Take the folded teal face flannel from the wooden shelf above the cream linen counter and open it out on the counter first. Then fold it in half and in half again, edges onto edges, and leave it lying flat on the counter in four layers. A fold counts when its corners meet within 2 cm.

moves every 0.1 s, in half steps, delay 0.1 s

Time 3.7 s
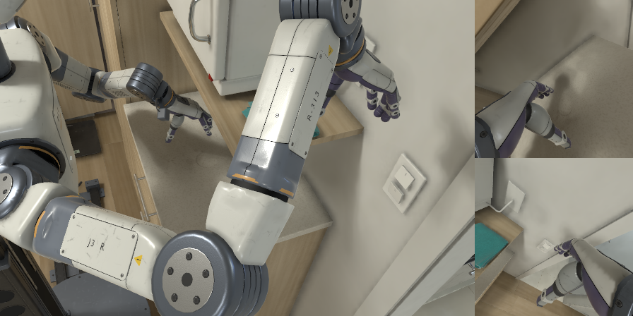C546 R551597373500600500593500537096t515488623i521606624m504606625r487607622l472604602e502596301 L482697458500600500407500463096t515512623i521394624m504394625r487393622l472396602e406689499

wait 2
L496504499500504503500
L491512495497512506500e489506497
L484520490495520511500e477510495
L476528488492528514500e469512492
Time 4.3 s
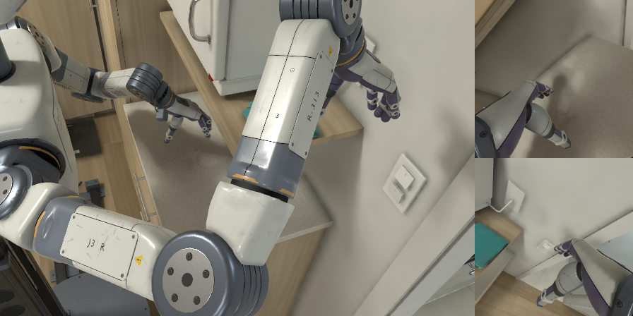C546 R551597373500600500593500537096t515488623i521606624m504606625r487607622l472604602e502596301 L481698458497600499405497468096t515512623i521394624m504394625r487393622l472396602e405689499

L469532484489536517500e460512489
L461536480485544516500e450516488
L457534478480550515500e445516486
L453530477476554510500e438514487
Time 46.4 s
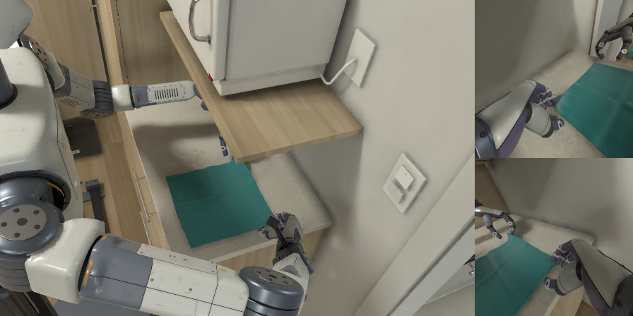C546 R541727404453570553572496569036t515521624i521572625m504572625r488572622l473575609e521638312 L516726474500590457400504509035t515478624i521428625m504428625r488428622l472426609e413689482

R471486458478506465500 L447490515518492490500
R450488468472508462500 L438490496524486492500
R433490474468510464500e450562413 L430492475527484492500
R432488476468512461500e458556443 L429490467528484491500
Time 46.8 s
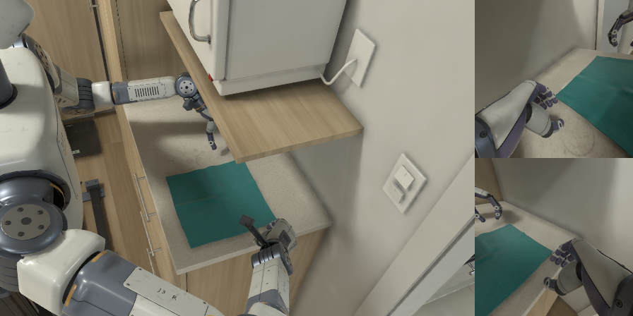C546 R535725396474587542574490567036t515521624i521572625m504572625r488572622l473574609e516641293 L505725477508595469401510503035t515478624i521428625m504428625r488428622l472426609e399689484

R432490479468512461500 L429492465528484491500e407510472
R435492482470512462500 L433492469527484492500
R457494490480508475500 L454496478515490495500
L481498490507496498500
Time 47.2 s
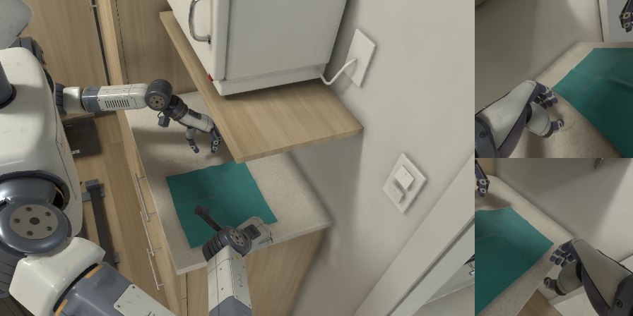C546 R523723391500597524576484564036t515521624i521572625m504572625r488572622l473574609e509650286 L492723471517598488401516495035t515478624i521428625m504428625r488428622l472426609e380691480

hold
hold
R500502500
L499500501
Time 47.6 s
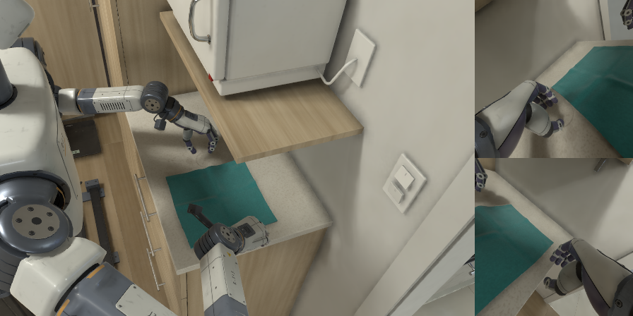C546 R523723391502597522576484563036t515521624i521572625m504572625r488572622l473574609e509652286 L491723470517598490402516494035t515478624i521428625m504428625r488428622l472426609e378691478

hold
R496500499
hold
R499500499
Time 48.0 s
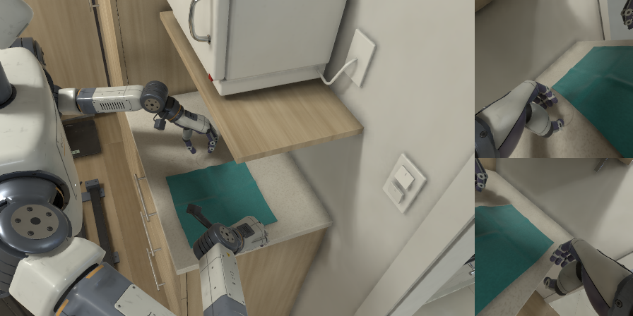C546 R522723391502597522576484563036t515521624i521572625m504572625r488572622l473574609e509652286 L491723471517598490402516494035t515478624i521428625m504428625r488428622l472426609e378691479

hold
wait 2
R475506523492494500500t500505500i500495500m500495500r500495500l500495500 L497506469503506506500t500496500i500504500m500505500r500505500l500505500
R447510546484488499500 L490512438509512511500
R429514562480482500500l500496500 L488514420512516514500t500496500i500504500
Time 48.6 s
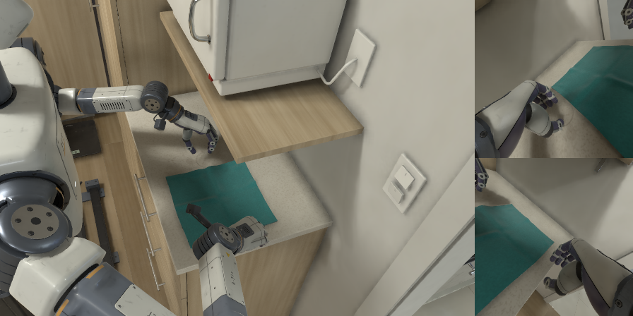C546 R521723392502598521575485564034t515522624i521571625m504571625r488572622l473573609e510652287 L491723469516598490401515495034t515478624i521429625m504429625r488429622l472427609e378691478

R429514559480482500500t500504500i500498500m500499500e527514590 L488514420512518514500i500501500m501500500
R429514559480482500500t500499500e525512596 L487516418510518515500t500493499i500503500m500501500
R432514557480484500500t500505499i500496499m500498500e519512596 L487516421509518514500t500499500i500501500
R444520544484488502500t500499500i501500500m500499500e510514576 L487518438507512510500t500493498i500504499m500503499
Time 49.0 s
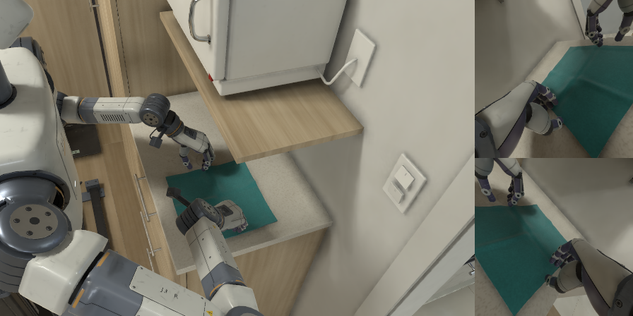C546 R507726403500600508567494574025t515527624i521567625m504567625r488568622l473569609e515655304 L488726453505600497400506508026t515473624i521432625m504433625r488433622l472431609e382695475

R461522526492492500500i500501500 L486522459504508507500t500503501i500500501m500500501
R473526508496496499500 L485526478i500499501m500499501
R480524495t500499500 L486526486501502501500m500499500
R483518481 L485518478
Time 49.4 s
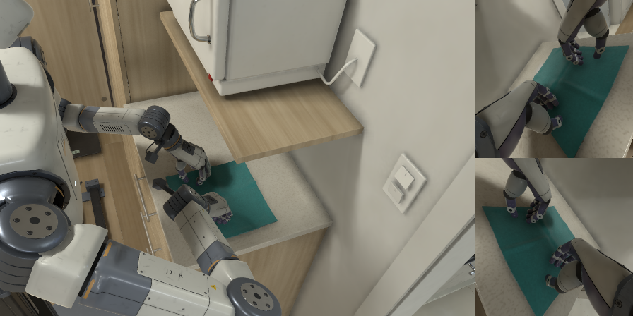C546 R498730409500600500562500578025t515527624i521567625m504566625r488567622l473569609e516659316 L485730445500600500401500514023t515472624i521434626m504434626r488433622l472431609e384697471

R484506468 L482508466
R482504458m499501500 L479506458
R484504454499500501500 L481506457m500499501
R484504454i500499500 L482506455
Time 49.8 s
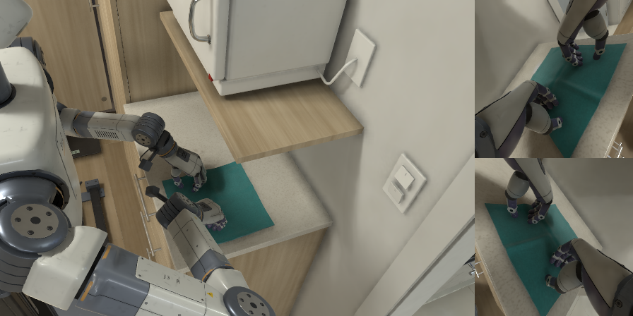C546 R495732404500600501562499578025t515527624i521567625m504566625r488567622l473569609e514660311 L482732439501600501401501514024t515473624i521434626m504434625r488433622l472431609e381698468

R484504456t500499501 L481508457i500500499
R482504455e494496463 L481508457
R482504455e494494463 L481506457
R482504455 L481506457i501499500
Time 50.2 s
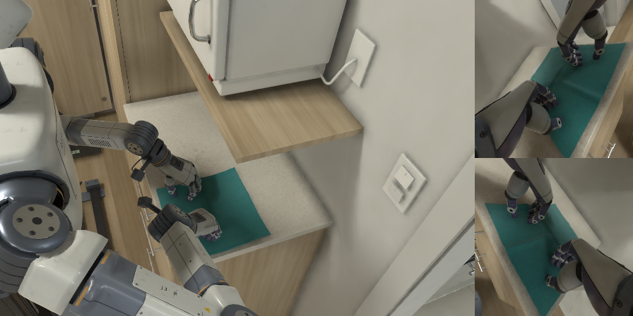C546 R492732396500600500562500579025t515527624i521567625m504567625r488567622l473569609e513660304 L479732431501600501401501514024t514473624i521434625m504433625r488433622l472431609e379700463

R482504455m501500501 L479506455
R482504455 L482506455
R482502455503502500500t500495500i500502500m501503501r500502500l500503500 L481504459499498499500t502504500i500496501m500497500r500497500l500497500
R486494456514510497500 L476496479491490489500t502505500m500496500
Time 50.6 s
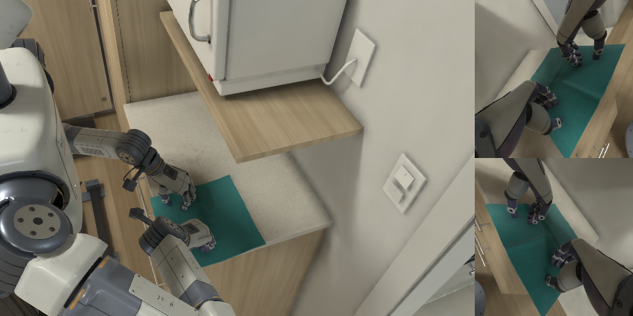C546 R488732388500600500562500579025t515527625i521567625m504567625r488567622l473569609e511660297 L475732423501600501401500514024t514473624i522433625m504433625r488433622l472431609e377702458

R489482459527520492500t500495500i500503500m500504500r500502500l500502500 L472484503485480475500t502505500i500496501r500498500
R492474462538526489500 L468474519481474465500t501504500
R491472466538526489500t500499500i500501500m499500499e448510430 L469472520481476465500t500502500i500501500m500501500
R495480476525516491500t500501500 L479482513487484476500t499499500
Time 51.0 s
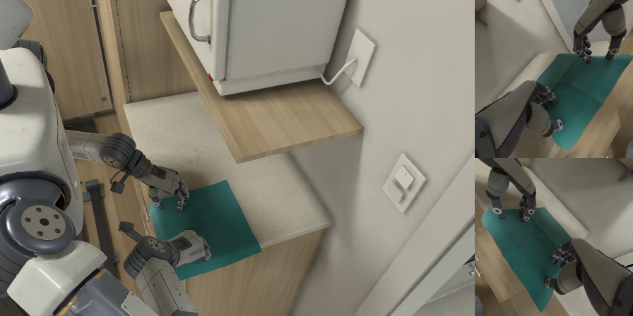C546 R486729380505599515570486570033t515523625i521570625m505571626r488570622l473572609e503662284 L471729421514599493401515503033t516477624i521429626m504429625r488430622l472428609e363699454

Rt500502500i500499500 Lt499498500
R503500500503502500500m500499500
R501502501
L500500500
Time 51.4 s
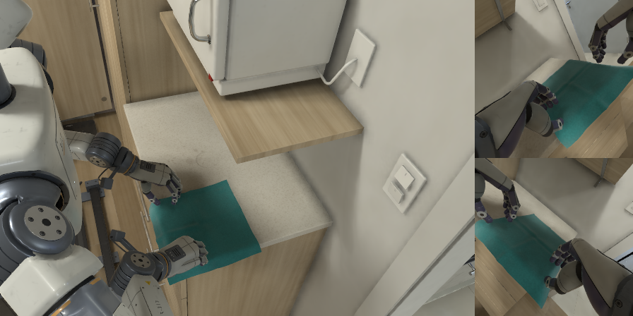C546 R486726378510596526574475563031t515524625i521569625m504570625r488570622l473572609e498662278 L469727423525596489403525495031t515476624i521430626m504431625r488430622l472428609e354694452

hold
hold
hold
R504502501 L501500499
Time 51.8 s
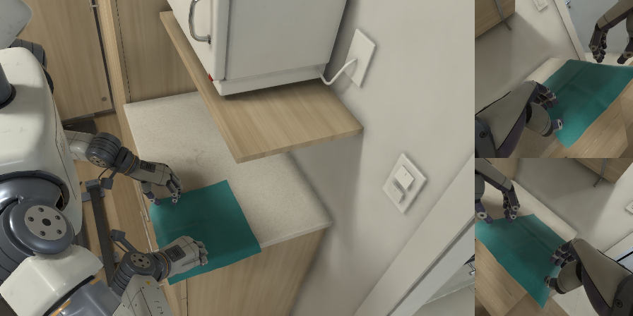C546 R486726378510596526574475563030t515524625i521569625m504569625r488570622l473572609e498662278 L469727423525596489403525495030t515476624i521430626m504431625r488430622l472428609e354694452

hold
R503502500
hold
hold
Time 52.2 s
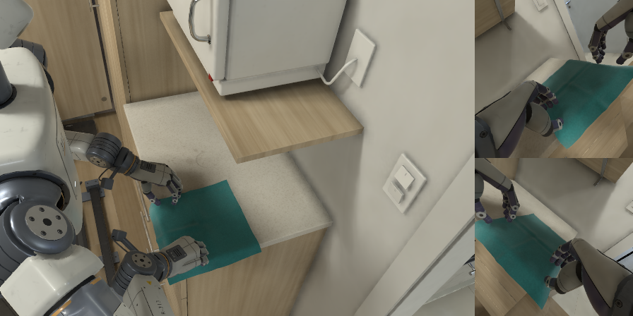C546 R486726378510596526574475563030t515524625i521569625m504569625r488570622l473572609e498662278 L469727422525596489403525495030t515476624i521430626m504431625r488430622l472428609e354695452

L500500500
R490502496508500491500t500489500i500511500m500511500r500511500l500509500 L490502496500500489500t500511500i500489500m500489500r500489500l501490500
R473504485522498477500 L472502492499500466500
R456506477535498464500l500508500e446538470 L453506485499502449500l500491500
R447504471542498457500l500504500e444542477 L444504483500504439500l500497500
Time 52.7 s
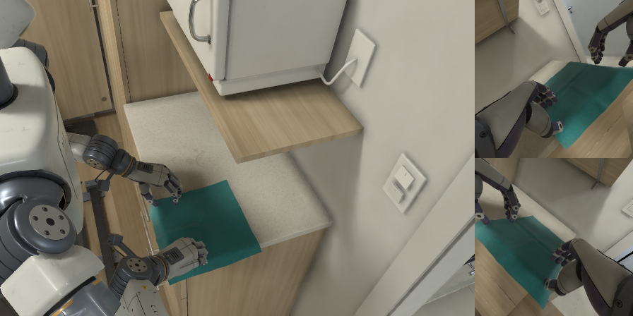C546 R485727377516594531572467561045t515517625i521577626m504577625r488578622l473579609e495664276 L468727422534594489406533495046t515483624i521422626m504423625r488422622l473420609e349691449

R447508474544498454500e450546491 L446508481500504439500
R451512478543496455500e458548504 L449514484499504441500
R460524484539496462500 L459526488500504448500
R480544492524496478500 L477548495501502467500
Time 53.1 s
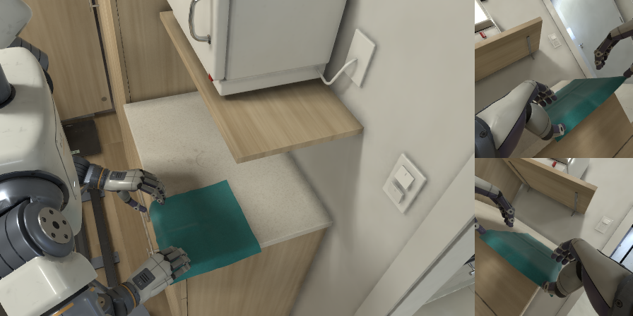C546 R476727373540573555556433548052t515513625i521580625m504580625r488581622l473583609e486673273 L459727418567573487426567497052t515487624i521419626m504420625r488419622l472417609e333680430

R500556500 L501558501500500486500
R520538508501500499500 L521540509
R530516512 L531516514
R533500515 L531500514
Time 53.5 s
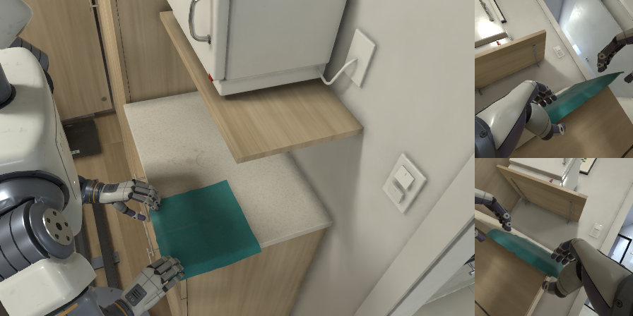C546 R475735373546563563548423541052t515513625i521580625m504580625r488581622l473583609e483679277 L458735418577562487437578497052t515487624i521419626m504420625r488419622l472417609e336683423

R529496511 L529494511
R519484507 L519484507
R509472503e511484494 L509472503
R504466501e511482491 L501466501
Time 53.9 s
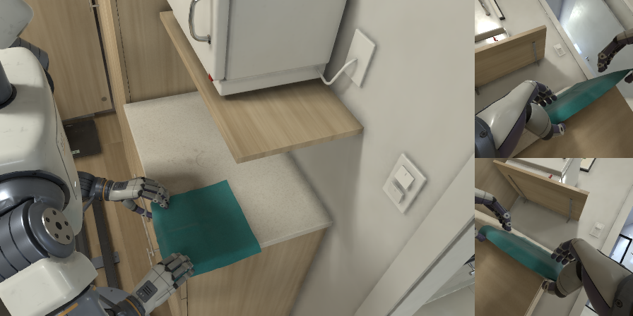C546 R480734375546563563548423541052t515513625i521580625m504580625r488581622l473583609e485678277 L463734420577563486437577497052t515487624i521419626m504420625r488419622l472417609e339686426

R503468500t500506500i500495500m500495500r500495500l500495500 L500468500t500494500i500505500m500505500r500505500l500506500
R500482500 L500482500
R500492500t500506500i500495500m500495500r500495500 Li500505500m500505500r500505500l500505500
Rt500505500i500495500m500495500r500495500l500495500 L500500500t500496500i500506500m500505500r500505500l500505500
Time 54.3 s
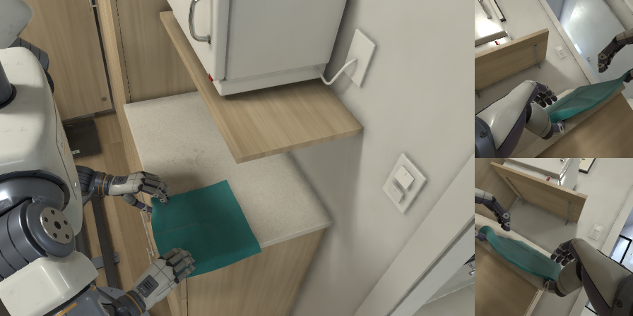C546 R481729375546563563549423541045t515517625i521576625m504577625r488577622l473579609e486675276 L463729421577563486436577497045t515483624i521423626m504423625r488423622l472422609e337685427

Rt500504500i500495500m500495500r500495500l500495500 Lt500496500i500506500m500505500r500505500l500505500
Rt500504500i500495500m500495500r500495500l500495500 Li500506500m500505500r500505500l500505500
Rt500504500i500495500m500495500r500495500l500495500 Lt500496500i500506500m500505500r500505500l500505500
Rt500505500i500495500m500495500r500495500l500495500 Lt500496500i500507500m500505500r500505500l500505500
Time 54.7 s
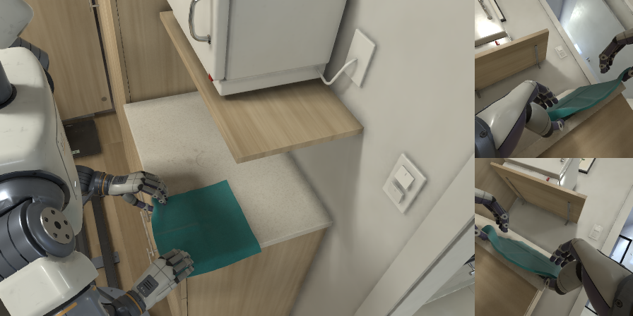C546 R481729375546563563549423541034t515522625i521571625m504571625r488571622l473573609e486675276 L463729421577563486436577497034t515479624i521430626m504429625r488429622l472428609e337685427

Rt500505500i500495500m500495500r500495500l500495500 Li500507500m500505500r500505500l500505500
Rt500505500i500495500m500495500r500495500l500495500 Lt499496500i500507500m500505500r500505500l500505500
Rt500505500i500495500m500495500r500495500l500495500 Lt499501500i500507500m500505500r500505500l500505500
Rt500505500i500495500m500495500r500495500l500495500 Li500507500m500505500r500505500l500505500
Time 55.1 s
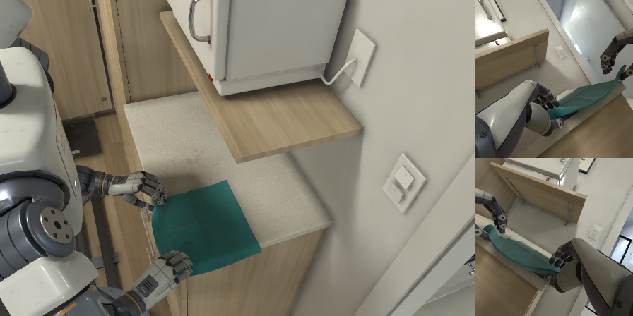C546 R481729375546563563549423541022t515528625i521565625m504565625r488565622l473567609e486675276 L463729421577563487436577497024t516476624i521438626m504435625r488435622l472434609e337685427

Rt500505500i500494500m500495500r500495500l500495500 Li500507500m500505500r500505500l500505500
Rt500505500i500494500m500495500r500495500l500495500 Li500507499m500505500r500505500l500505500
Rt500505500i500494500m500495500r500495500l500495500 Li500507499m500505500r500505500l500505500
Rt499506500i500494500m500495500r500495500l500495500 Li500507499m500505500r500505500l500505500
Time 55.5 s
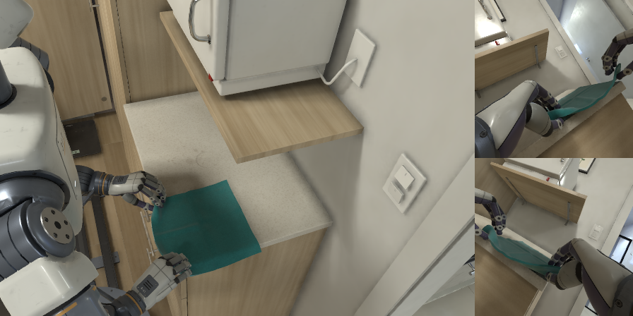C546 R481729375546563563549423541010t516534625i521558626m504559625r488559622l473561609e486675276 L463729421577563487436577497018t515477624i521446626m504441626r488441622l472440609e337685427

Rt499506500i500494500m500495500r500495500l500495500 Lm500506500r500506500l500505500
Rt500506500i500494499m500495500r500495500l500495500 Lm500506500r500506500l501505500
Rt500508499i500493498m500495500r500495500l500495500 Lm500506500r500506500l501505500
Rt500509499m500495500r500495500l500495500 Lt500495500i500499500m500501499r500505500l500505500
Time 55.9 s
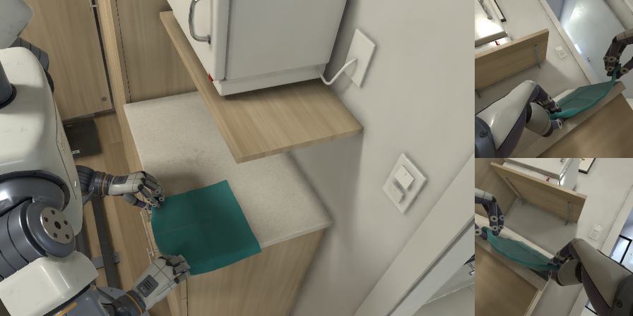C546 R481729375546563563549423541000t515538626i521553626m504553625r488553622l473555609e486675276 L463729421577563487437577497011t515477624i521454624m504448626r488448622l472446609e337685427

Rt500506498i499495498m500499499r500496500l500496500 Lt501489499i499502500m500501499
Rt501513496i499491497m500497498 Lt501485497i499503498m500502498l500502500
Rt502518493i499488496m501495497 Lt501489498i500501500
Rt502520493 Lt501491498i500502499
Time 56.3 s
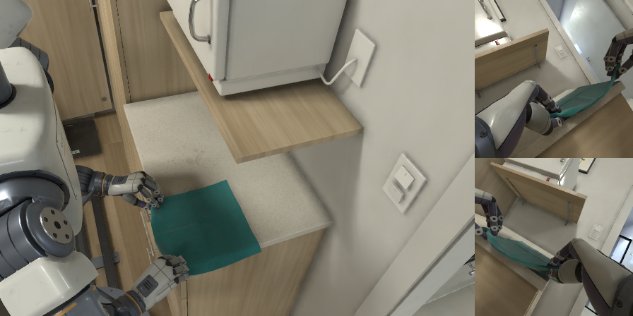C546 R481729375546563563548423541000t514539626i521552626m504551626r488548622l473550609e486675276 L463729420577563487436577497004t515472624i521455624m504451625r488453622l472451609e337685427

Ri498488496 Lt500494499i500503499m500501500
L500500500
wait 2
L501498501t500495499i499503499m500499500l500499500
L503498500t500499499i500495501m500493501r499493500l499494501
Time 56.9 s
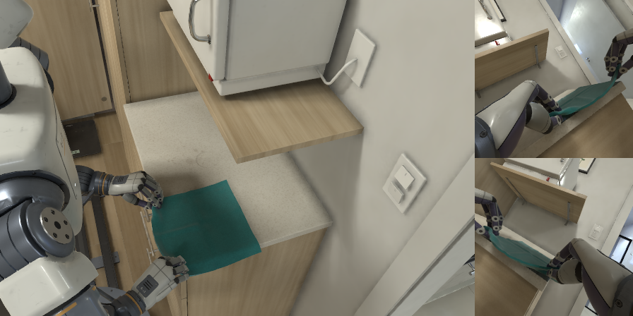C546 R481729375546563563549423541000t514539626i521551626m504551626r488547622l473549609e486675276 L463729421577563487437577497002t515469624i521453624m504452624r488453622l472451609e337685427

L503496500t500504500i500485502m500486501r499482502l499484501
Lt500507501i500479501m500482501r500482500l499482501
L503496500m500485500l501482499
Li500489499r501492498l501491499
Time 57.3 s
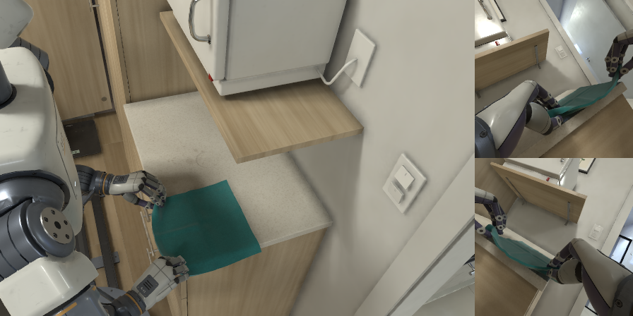C546 R481729375546563563549423541000t514539626i521551626m504551626r488547622l473549609e486675276 L464728421577563487437577497017t515472624i521442626m504440625r487438623l471438610e337685427

Lt500501500l501496499
L501500499r500497500
L504500490
L509500479
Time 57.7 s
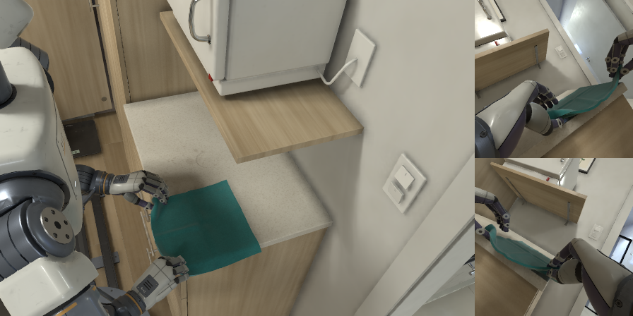C546 R481729375546563563549423541000t514539626i521551626m504551626r488547622l473549609e486675276 L464728421577563486436577497030t515475625i521431625m504431625r488431621l472429609e338685428

L512500473
L512500470
L511500471
L509500473
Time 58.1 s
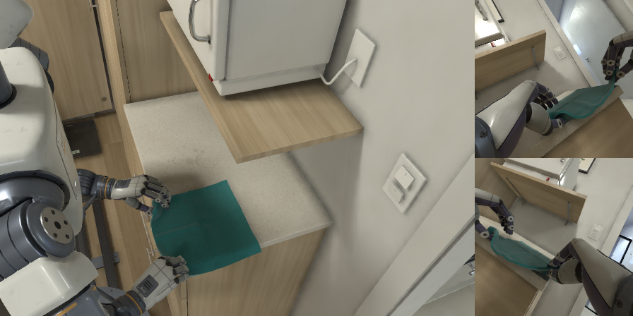C546 R481729375546563563549423541000t514539626i521551626m504551626r488547622l473549609e486675276 L466728416577563487437577497030t515475625i521431625m504431625r487430622l472429609e339686424

L507500481
hold
hold
hold
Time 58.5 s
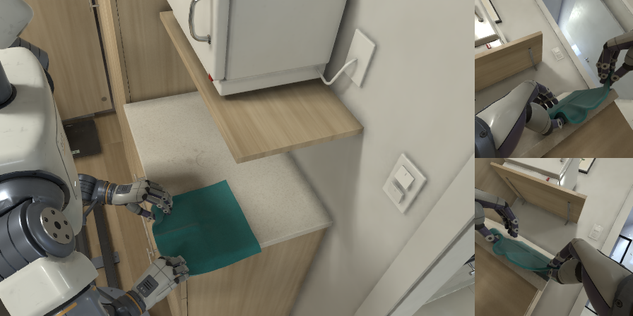C546 R481729375546563563549423541000t514539626i521551626m504551626r488547622l473549609e486675276 L468728412577563487436577497030t515475625i521431625m504431625r487430622l472429609e340687422

hold
hold
L496500510
L492500520
L489500529
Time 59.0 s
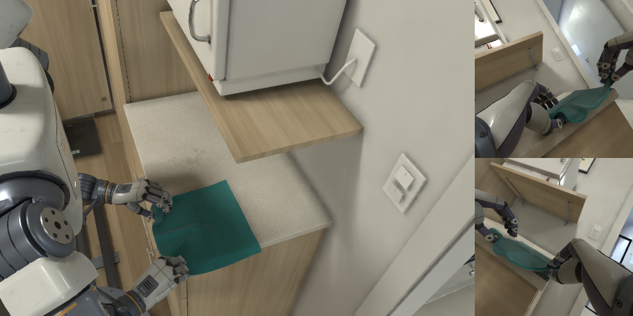C546 R481729375546563563549423541000t514539626i521551626m504551626r488547622l473549609e486675276 L467728413577563487436577497030t515475625i521431625m504431625r487430622l472429609e340687422

L489500529
L489500526
L491500524
L491500524
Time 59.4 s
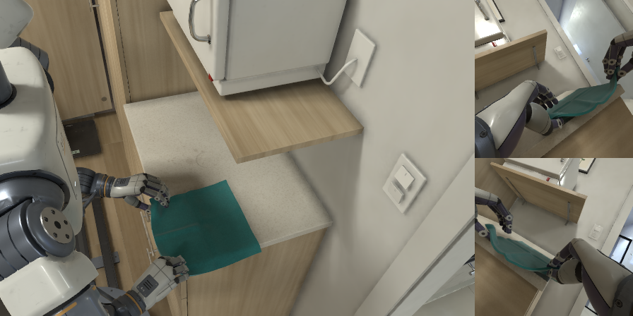C546 R481729375546563563549423541000t514539626i521551626m504551626r488547622l473549609e486675276 L465728419577563486436577497030t515475625i521431625m504431625r487430622l472429609e338686426

L491502524
L492502517
hold
L500500500
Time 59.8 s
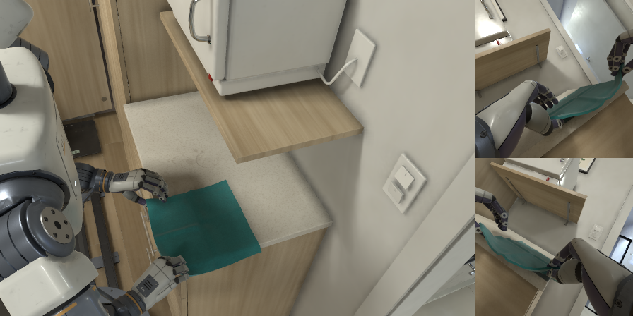C546 R481729375546563563549423541000t514539626i521551626m504551626r488547622l473549609e486675276 L463728423577563486437577497030t515476625i521431625m504431625r487430622l472429609e337685429

hold
hold
hold
L496504501t500494500i500505500m500505500r500505500l500505500
L492508500
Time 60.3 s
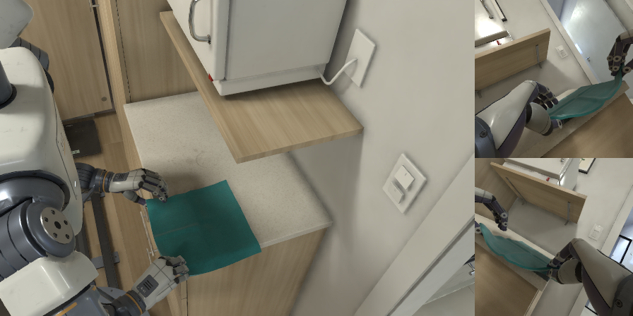C546 R481729375546563563549423541000t514539626i521551626m504551626r488547622l473549609e486675276 L463728422577563486437577497030t515475625i521431625m504431625r487430622l472429609e337685429

Lt500494500i500505500r500506500l500505500
Lt500495500i500505500m500505500r500506500l500506500
Lt500495500i500505500m500505500r500506500l500506500
Lt500495500i500505500m500505500r500506500l500506500
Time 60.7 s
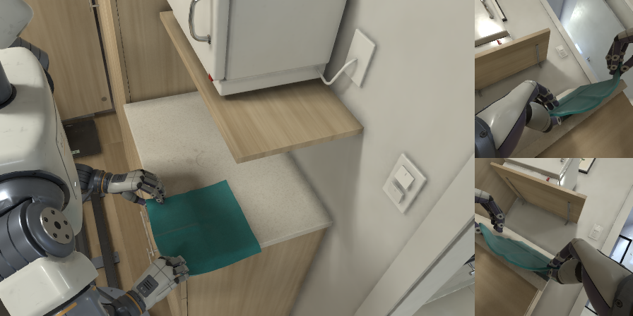C546 R481729375546563563549423541000t514539626i521551626m504551626r488547622l473549609e486675276 L462729422577563487436577497016t515468625i521437626m504438625r487438622l472436609e337684429

Lt500495500i500506500m500505500r500506500l500506500
Lt500495500i500506500m500505500r500506500l500506500
Lt500495500i500506500m500505500r500506500l501506500
L500502500t500494500i500506500m500505500r500506500l501506500
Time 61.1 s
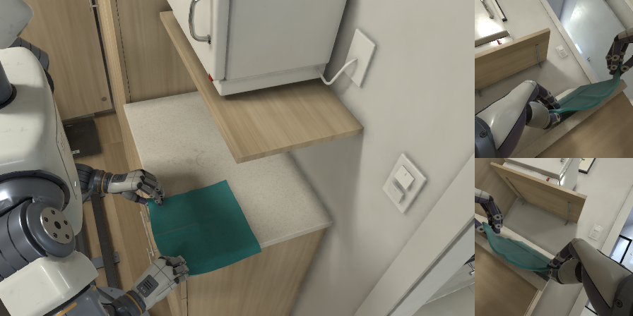C546 R481729375546563563549423541000t514539626i521551626m504551626r488547622l473549609e486675276 L462729422577563487436577497003t515462625i521444626m504444625r487446622l472444609e337684429

Lt500493499i500507499m500505500r500506500l500506500
Lt500492499i500508498m500506500r500505499
Lt500496498i499505498m500506499
Lt500493498i499506498m500502499
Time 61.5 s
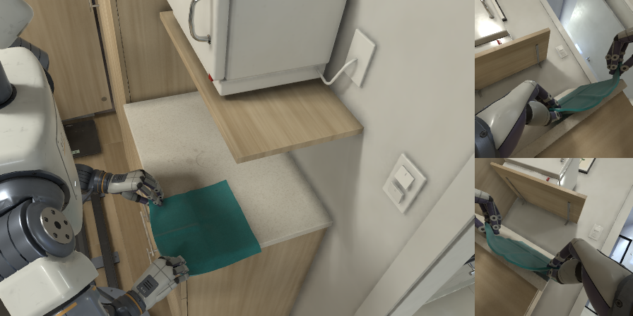C546 R481729375546563563549423541000t514539626i521551626m504551626r488547622l473549609e486675276 L462729422577563487436577497000t515462626i522446627m504448627r487452622l472450610e337684429

Lt501487496i499509497m500503498
Lt502481494i499512496m501504497
Lt502479493m501505497
hold
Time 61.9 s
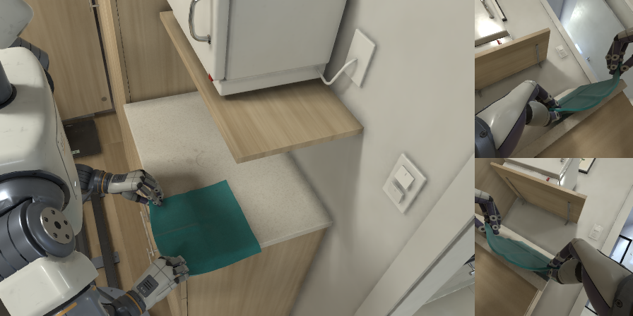C546 R481729375546563563549423541000t514539626i521551626m504551626r488547622l473549609e486675276 L462729422577563487436577497000t514462626i522447626m504448626r487453621l472451609e337684429

Li498512496
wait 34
R521470509493500516500 L523466511493500516500
R546440519488500530500 L544436523488500530500
R566422530484500540500 L563418533484500540500
